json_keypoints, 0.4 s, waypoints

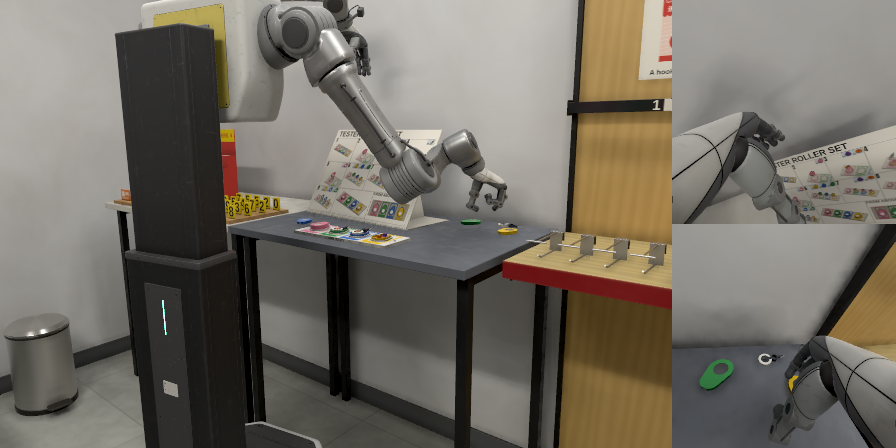R 626 -487 916, 19 18 -97, 64 -77 -1, 26, tips 15 22 122, 17 80 124, 6 47 80, -11 43 71. L 675 -41 1347, 0 0 -100, -100 0 0, 104, tips 9 10 133, 25 -112 135, 7 -113 135, -11 -113 131. Base. Camera -950 -919 1196, 84 51 -19, 51 -86 -3
{"right": {"points": [603.0, -508.0, 1031.8, 611.2, -469.5, 916.2, 640.5, -504.6, 915.6], "thumb": [14.9, 21.6, 122.3], "index": [16.8, 80.2, 123.9], "middle": [6.2, 46.8, 80.2], "ring": [-10.6, 43.2, 71.0]}, "left": {"points": [675.1, -41.4, 1467.0, 613.1, -41.2, 1347.0, 736.8, -41.1, 1346.9], "thumb": [8.8, 9.9, 133.1], "index": [24.9, -112.5, 134.8], "middle": [6.5, -112.5, 135.3], "ring": [-11.4, -113.3, 131.3]}, "base": [0.0, 0.0, 0.000]}

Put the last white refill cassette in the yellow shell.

{"right": {"points": [673.9, -568.7, 995.0, 687.6, -522.5, 882.7, 720.1, -554.9, 882.7], "thumb": [15.2, 21.4, 122.3], "index": [16.8, 80.3, 123.9], "middle": [6.2, 46.7, 79.5], "ring": [-10.6, 43.1, 70.8]}, "left": {"points": [674.9, -41.1, 1467.2, 612.9, -41.1, 1347.3, 736.6, -41.0, 1347.1]}}
